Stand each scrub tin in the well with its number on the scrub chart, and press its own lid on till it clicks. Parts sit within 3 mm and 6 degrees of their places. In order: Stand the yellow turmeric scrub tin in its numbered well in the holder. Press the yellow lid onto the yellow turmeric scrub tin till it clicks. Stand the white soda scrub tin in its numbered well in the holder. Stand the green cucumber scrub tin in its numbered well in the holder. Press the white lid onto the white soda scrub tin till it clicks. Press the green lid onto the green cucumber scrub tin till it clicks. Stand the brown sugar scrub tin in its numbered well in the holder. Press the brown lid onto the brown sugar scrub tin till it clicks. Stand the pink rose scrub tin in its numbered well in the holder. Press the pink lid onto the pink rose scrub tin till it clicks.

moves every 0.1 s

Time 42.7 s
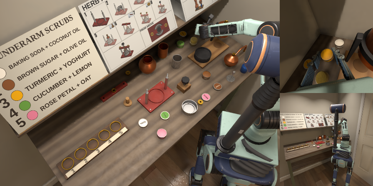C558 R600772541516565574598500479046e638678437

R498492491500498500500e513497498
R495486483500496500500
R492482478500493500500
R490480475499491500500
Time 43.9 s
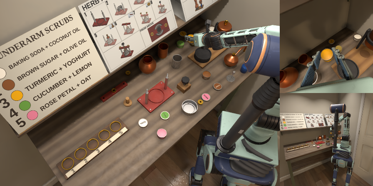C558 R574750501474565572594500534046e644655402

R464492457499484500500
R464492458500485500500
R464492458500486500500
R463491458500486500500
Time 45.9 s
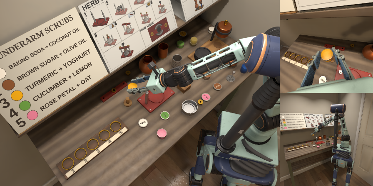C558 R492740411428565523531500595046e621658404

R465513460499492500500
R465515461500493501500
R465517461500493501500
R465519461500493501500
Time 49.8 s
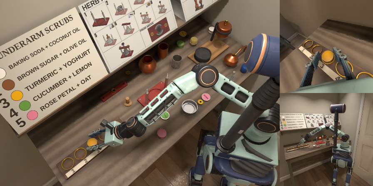C558 R445775358424565500501500600055e567698398

R511457513500503500511e519475509
R519458523500504500500
R526466530500505500500
R530474536500506500500
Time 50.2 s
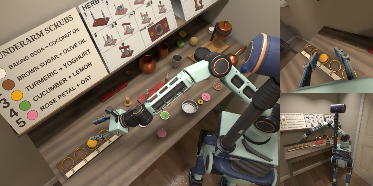C558 R453758367424565505506500600066e578685403

R532479539500507499500
R532483540500507499500e534475512
R533485540500507500500e535477510
R534489541500508500500e535478506
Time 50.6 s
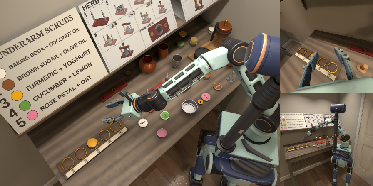C558 R467750384425565512516500599066e594673408

R534491541500508499500
R533493542500508499500
R534495543500508499500
R534498542500509499500
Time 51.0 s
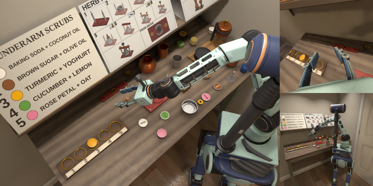C558 R482746403427565521528500596066e609664408

R534499542500509499500
R534500542500509500500e528488492
R535500543500509500500
R536501543500508499500
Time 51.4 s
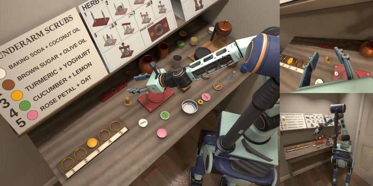C558 R498746421430565530541501591066e622658404

R536501541500508499500
R536502541500509499500
R535503541500508500500
R536503541501508500500
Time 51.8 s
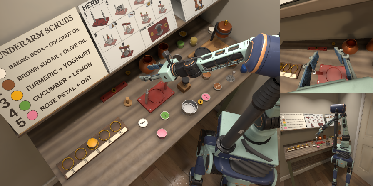C558 R514746440434565538551501586066e631654397

R536504541501508499500
R535504541500508499500
R536505542500508500500
R537505540500508500500
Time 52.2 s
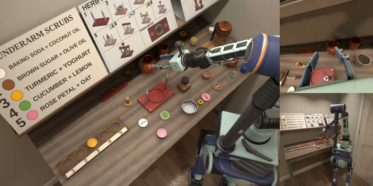C558 R529748458440565546561501579066e635652393

R537505540500508500500
R536506540500508500500e512502512
R536507541500508499500e514504516
R535508541500508499500e514505518
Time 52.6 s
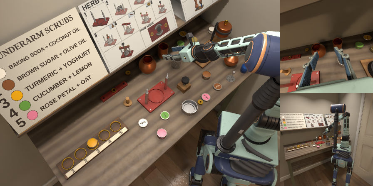C558 R546750476445566552570501572066e641653398

R535510540500508500500e514507521
R533513540501508500500e516510526
R532517542501508500500
R527524541500507500500
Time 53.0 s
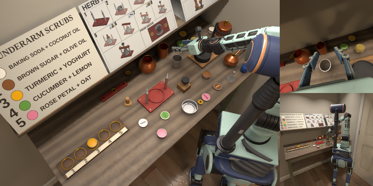C558 R560756494452565559578500563066e648658409

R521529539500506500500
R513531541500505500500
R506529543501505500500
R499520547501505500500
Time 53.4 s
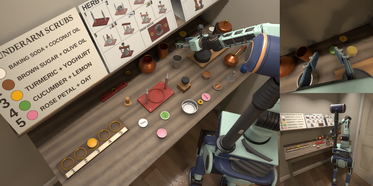C558 R567769512457565562582501557066e653670428

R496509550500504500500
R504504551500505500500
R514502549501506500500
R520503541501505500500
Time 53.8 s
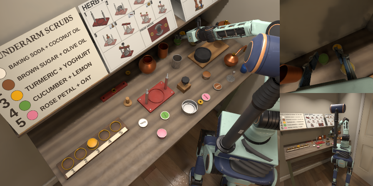C558 R569773534462566565586501550066e645677436

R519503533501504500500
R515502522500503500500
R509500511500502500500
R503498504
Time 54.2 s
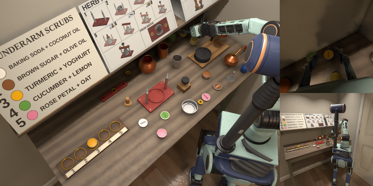C558 R576774544464566566588501547066e642679439

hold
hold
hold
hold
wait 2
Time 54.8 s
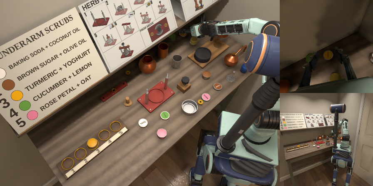C558 R576774544465565567589500546066e642679439

R498506504
R496513508
R496520509
R497521508
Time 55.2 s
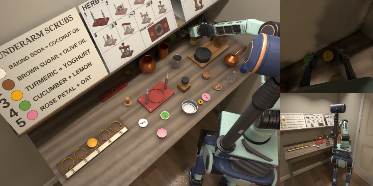C558 R574779547465566567589500546066e642684443

R499517505
R499511502
R499506500
R500504499500501500475
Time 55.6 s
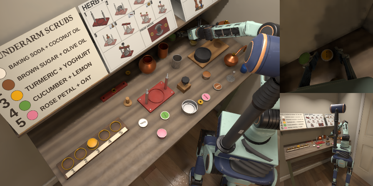C558 R574785548465565567589500546066e644689446

hold
R500501500
hold
hold
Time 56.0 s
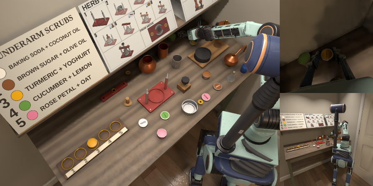C558 R574786548466565567589500545051e644690447

hold
R500500500
R500495500
R500489500
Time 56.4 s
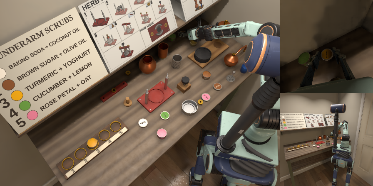C558 R574785548465565567589500546050e644689446

R500481499
R499477498
R499480496
R499486496
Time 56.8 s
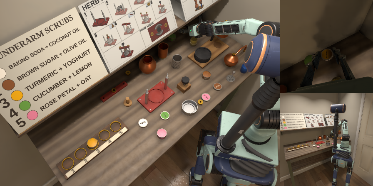C558 R574776547465565567589500546050e639682441

R500494498
R500498499
hold
hold
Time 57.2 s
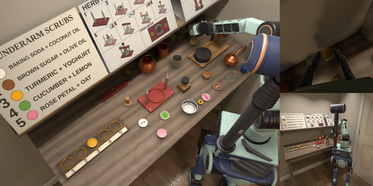C558 R574774547466566567589500545050e638680439

R496499491500498500500
R492497480500497500500
R489493466500496500500
R487493454500495500500
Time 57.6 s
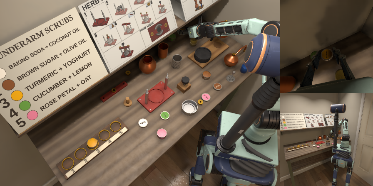C558 R571773538463565566587500549050e643677437

R490495449500495500500
R493496447500495500500
R495494447499495500500
R494488449499495500500e511481476
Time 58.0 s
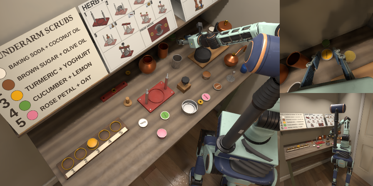C558 R567770515458565564583500555050e651671429

R490480455499496500500
R483472459499496500500
R477467464499496500500
R475466468499497500500
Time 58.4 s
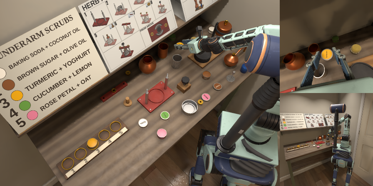C558 R560758497454565561580500560050e648660413

R472470466500496500500
R468475463500495500500
R467482462500495500500
R465487461500494500500
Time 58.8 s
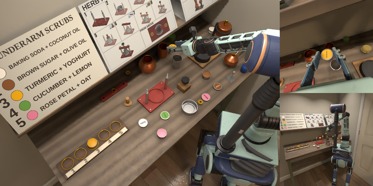C558 R547747481450565558576500565050e638653396

R465494461500494500500
R463498461499494500500
R462501460499494500500
R462504460500493500500
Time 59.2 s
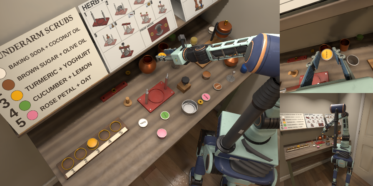C558 R531746464446566553570500572050e634652394

R464506461500493500500
R464506461500493501500
R463507460500493501500
R463507461500493500500
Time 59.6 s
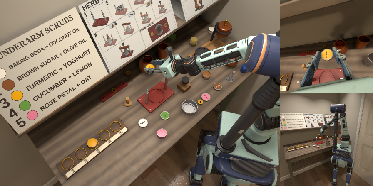C558 R515748446441565547562500578050e628655400

R464507460500492500500
R465507460500492501500e478513517
R465507460499492501500e476514517
R464507461499491500500e474515513
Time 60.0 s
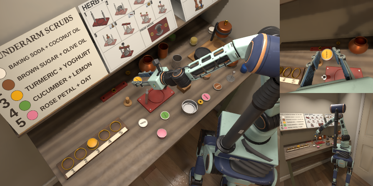C558 R499752429436565540553500585050e618661408

R465507460500490500500e473515510
R466508458500490501500
R467508458500490501500
R467508458500489500500
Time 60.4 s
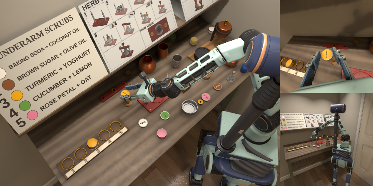C558 R484755411431565530540500592050e605667411

R467508458500489500500
R467508458500489501500
R467508457500489501500e471521500
R468509457499489500500e470522498
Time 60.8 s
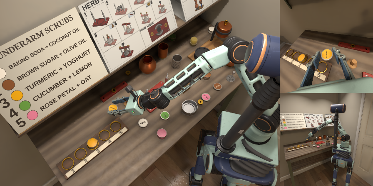C558 R469759392427565519525500597050e592676410

R468509456499490501500e470522493
R468509456500491501500e470523489
R470510456500491501500e471524487
R472510457500491501500e473523485
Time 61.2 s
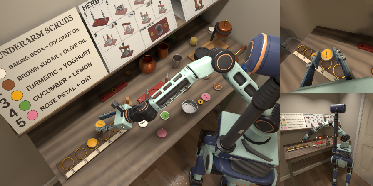C558 R455764373425566508511500599050e578686406

R476509462500493501500e477521485
R480508469499494501500
R486506480499496501500
R492503490500498500500
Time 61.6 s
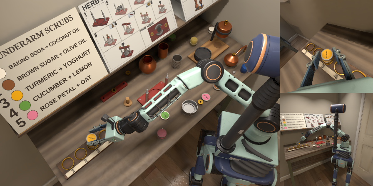C558 R446768359424565501502500600050e570694400

R497501496500499500500
hold
hold
R500499501
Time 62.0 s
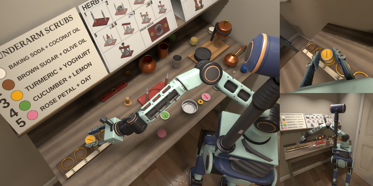C558 R445768358424565501501500600050e569695399

hold
hold
hold
R499505500500500498500
R498510500500500495500
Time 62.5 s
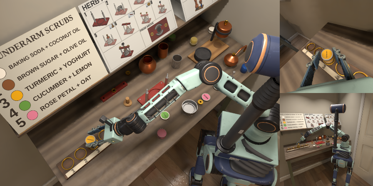C558 R445769358426567501501500600050e569695399

R498514500500500494500
R499514500500500496500
R500512501500500498500
R500507501
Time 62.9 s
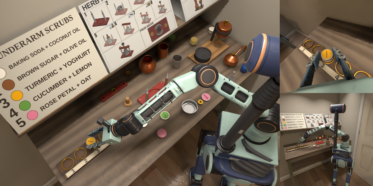C558 R444774358430571501501500600050e566699398

R502504501
R503502500
R503500500
R502501500500500501500
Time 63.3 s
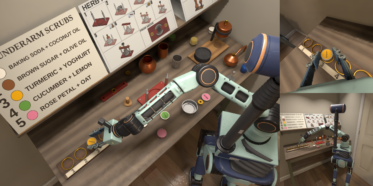C558 R445775358429571501501500600050e567699399

R502502501500500503500
R502502501500500505500
R501503501500500504500
R500505501500500503500
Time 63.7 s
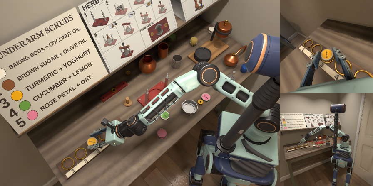C558 R446776358425566500501501600050e568697399

R500506500
R500506500
hold
hold
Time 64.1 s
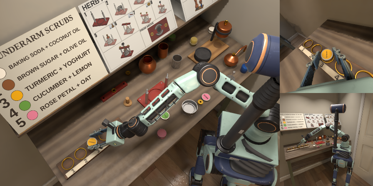C558 R446777358424565500501501600050e567698399

R500500500
R500495500
R500494500
hold
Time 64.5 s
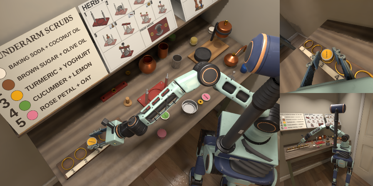C558 R446776358424565500501501600050e568697399

hold
hold
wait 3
R500503500
R500506500500500500515
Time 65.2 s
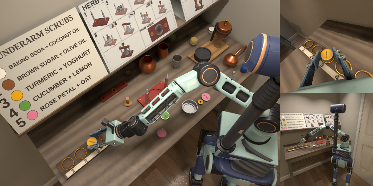C558 R446776358424565500501501600050e568697399

R500506501500500500509
hold
hold
hold
hold
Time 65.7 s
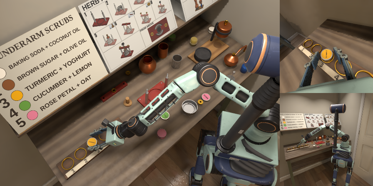C558 R446777358424565500501501600059e568698399

R500490500
R501478501e506491502
R505464507501501500500e513482505
R511457514501503500503e519475507
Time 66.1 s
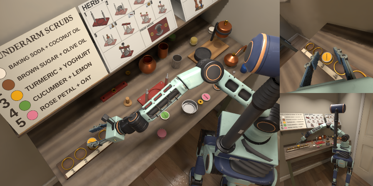C558 R447766361424565502502500600059e571693400

R519459523500504501500
R525467532500505501500
R529473538500506501500
R531479540500507500500
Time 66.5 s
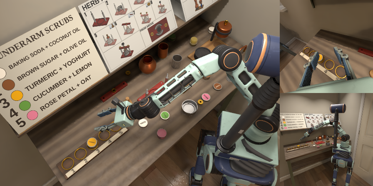C558 R459751375423564508510500599062e584679405

R532484542500508500500
R533488543500508500500e535478507
R534490544500509501500e535480505
R534493544500510501500e533480500
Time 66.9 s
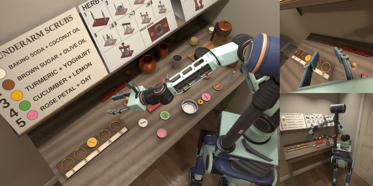C558 R473746394424562517523501597062e600669408

R535495542500510500500e532480496
R536497542501510500500e531482493
R536499543501511501500e529484491
R536500543500511500500e527486489
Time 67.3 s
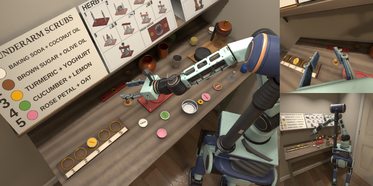C558 R489745412426561529537501593062e614661405

R536501542500511500500e525488488
R536502541501512501500e522489487
R537503542501512501500e519491487
R537504542501512500500e517492489
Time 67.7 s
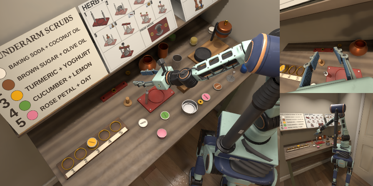C558 R505745430432560542553501585062e625656399

R537505543501513500500
R537505543501513500500
R537506543501513501500
R537506543501513501500
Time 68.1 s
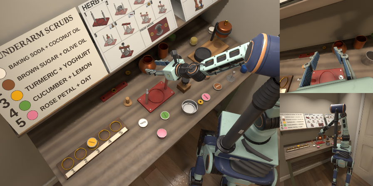C558 R522748449440558555568501573062e630653396

R536506542501513500500
R536506541501514500500
R536508541501514500500
R536508542501515500500
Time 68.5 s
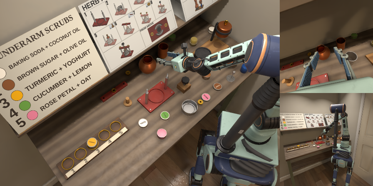C558 R538751467452557567581500558062e633654398

R536508542501515500500
R537509542501515500500
R536509541501515501500
R535510541501516501500
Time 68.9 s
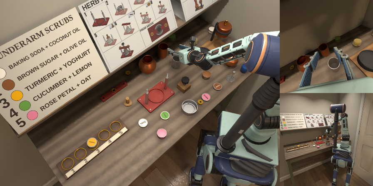C558 R554755486468556576592501538062e634656404

R534510541501516500500e502512526
R534511542501516499500
R534511541501516500500
R534512541501516500500
